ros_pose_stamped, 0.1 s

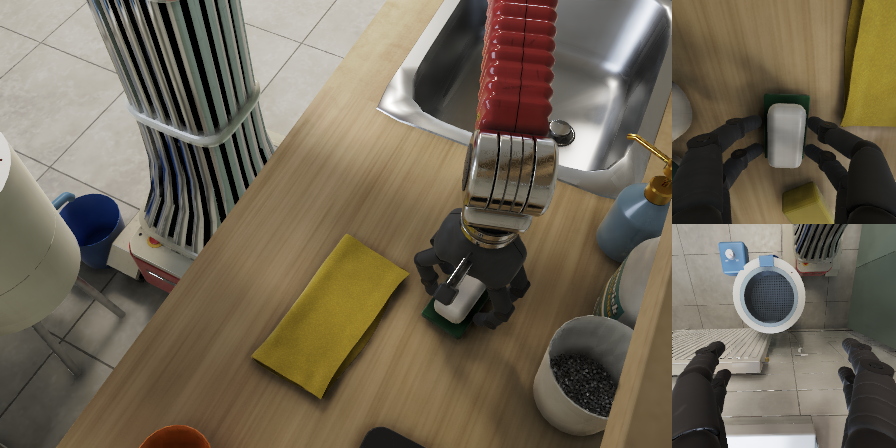R 532 -243 206, 0 0 -100, 0 100 0, 126, tips 18 -74 147, 18 74 147, -18 74 147, -18 -74 147. L 348 722 29, 0 0 -100, -16 -99 0, 50, tips 18 33 147, 18 -33 146, -18 -33 147, -18 33 147. Camera 713 750 706, -47 -26 -84, -47 88 -2
right_pose: {position: {x: 0.5324, y: -0.2429, z: 0.2058}, orientation: {x: -0.001, y: -1.000, z: 0.000, w: 0.001}}
right_gripper: {position: 0.1261}
right_thumb: {thumb_x: 0.0184, thumb_y: -0.0738, thumb_z: 0.1467}
right_index: {index_x: 0.0184, index_y: 0.0736, index_z: 0.1467}
right_middle: {middle_x: -0.0184, middle_y: 0.0736, middle_z: 0.1467}
right_ring: {ring_x: -0.0184, ring_y: -0.0736, ring_z: 0.1467}
left_pose: {position: {x: 0.3482, y: 0.7223, z: 0.0293}, orientation: {x: 0.997, y: -0.081, z: 0.001, w: 0.002}}
left_gripper: {position: 0.0499}
left_thumb: {thumb_x: 0.0183, thumb_y: 0.0331, thumb_z: 0.1468}
left_index: {index_x: 0.0184, index_y: -0.0329, index_z: 0.1465}
left_middle: {middle_x: -0.0184, middle_y: -0.0330, middle_z: 0.1467}
left_ring: {ring_x: -0.0184, ring_y: 0.0330, ring_z: 0.1469}

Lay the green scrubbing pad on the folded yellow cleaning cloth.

left_pose: {position: {x: 0.3487, y: 0.7224, z: 0.0263}, orientation: {x: 0.997, y: -0.081, z: 0.001, w: 0.002}}
left_gripper: {position: 0.0503}
left_thumb: {thumb_x: 0.0183, thumb_y: 0.0326, thumb_z: 0.1468}
left_index: {index_x: 0.0184, index_y: -0.0327, index_z: 0.1464}
left_middle: {middle_x: -0.0184, middle_y: -0.0332, middle_z: 0.1467}
left_ring: {ring_x: -0.0184, ring_y: 0.0332, ring_z: 0.1469}
